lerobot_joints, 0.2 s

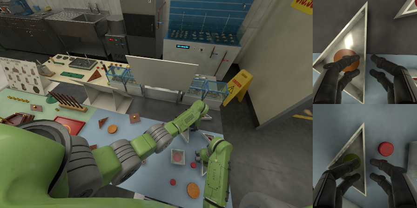R joints 7 -46 51 96 136 125 39, 317 -229 880, 0 0 -100, 0 100 0, 21, tips 18 -19 146, 18 18 146, -18 18 146, -18 -18 146. L joints -37 30 25 32 147 106 -86, 517 -135 881, 0 0 -100, 0 -100 0, 22, tips 18 19 146, 18 -19 147, -18 -19 147, -18 19 147. Torso joints 808. Base. Camera 105 16 1647, 59 15 -79, 24 -97 0
{"right_j1.pos": 7.1, "right_j2.pos": -45.8, "right_j3.pos": 50.7, "right_j4.pos": 95.6, "right_j5.pos": 136.0, "right_j6.pos": 124.7, "right_j7.pos": 39.2, "right_grip.pos": 17, "right_thumb_x.pos": 18.4, "right_thumb_y.pos": -19.1, "right_thumb_z.pos": 146.4, "right_index_x.pos": 18.4, "right_index_y.pos": 18.4, "right_index_z.pos": 146.2, "right_middle_x.pos": -18.4, "right_middle_y.pos": 18.4, "right_middle_z.pos": 146.2, "right_ring_x.pos": -18.4, "right_ring_y.pos": -18.4, "right_ring_z.pos": 146.2, "left_j1.pos": -37.3, "left_j2.pos": 30.1, "left_j3.pos": 25.4, "left_j4.pos": 32.1, "left_j5.pos": 146.5, "left_j6.pos": 105.6, "left_j7.pos": -86.0, "left_grip.pos": 17, "left_thumb_x.pos": 18.4, "left_thumb_y.pos": 19.1, "left_thumb_z.pos": 146.4, "left_index_x.pos": 18.4, "left_index_y.pos": -18.9, "left_index_z.pos": 146.6, "left_middle_x.pos": -18.4, "left_middle_y.pos": -18.9, "left_middle_z.pos": 146.6, "left_ring_x.pos": -18.4, "left_ring_y.pos": 18.9, "left_ring_z.pos": 146.6, "t1.pos": 807.6, "forward.pos": 0.0, "left.pos": 0.0, "turn_left.pos": 0.0}

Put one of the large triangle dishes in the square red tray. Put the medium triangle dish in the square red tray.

{"right_j1.pos": 7.1, "right_j2.pos": -45.9, "right_j3.pos": 50.7, "right_j4.pos": 95.7, "right_j5.pos": 136.0, "right_j6.pos": 124.7, "right_j7.pos": 39.2, "right_grip.pos": 16, "right_thumb_x.pos": 18.4, "right_thumb_y.pos": -16.6, "right_thumb_z.pos": 146.4, "right_index_x.pos": 18.4, "right_index_y.pos": 16.6, "right_index_z.pos": 146.3, "right_middle_x.pos": -18.4, "right_middle_y.pos": 16.6, "right_middle_z.pos": 146.3, "right_ring_x.pos": -18.4, "right_ring_y.pos": -16.6, "right_ring_z.pos": 146.3, "left_j1.pos": -37.3, "left_j2.pos": 30.0, "left_j3.pos": 25.5, "left_j4.pos": 32.2, "left_j5.pos": 146.5, "left_j6.pos": 105.6, "left_j7.pos": -86.0, "left_grip.pos": 16, "left_thumb_x.pos": 18.4, "left_thumb_y.pos": 16.7, "left_thumb_z.pos": 146.4, "left_index_x.pos": 18.4, "left_index_y.pos": -16.4, "left_index_z.pos": 146.5, "left_middle_x.pos": -18.4, "left_middle_y.pos": -16.4, "left_middle_z.pos": 146.5, "left_ring_x.pos": -18.4, "left_ring_y.pos": 16.5, "left_ring_z.pos": 146.5, "t1.pos": 807.6, "forward.pos": -0.1, "left.pos": 0.1, "turn_left.pos": 0.0}
